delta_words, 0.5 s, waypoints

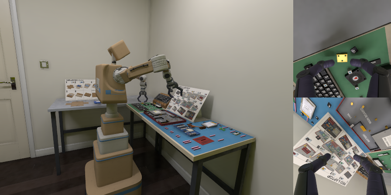R 266 189 1136, 48 77 42, -86 32 40, 59, tips 0 -38 146, 0 38 147. L -38 381 1670, 0 100 0, 100 0 10, 36, tips 0 27 130, 0 -26 131. Base. Camera 400, 1 19 98, 100 -4 0

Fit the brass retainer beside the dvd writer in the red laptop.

R right 0 open 1t500499500i500500500 L left 2 down 20 tipaway 0t500500500i500501500
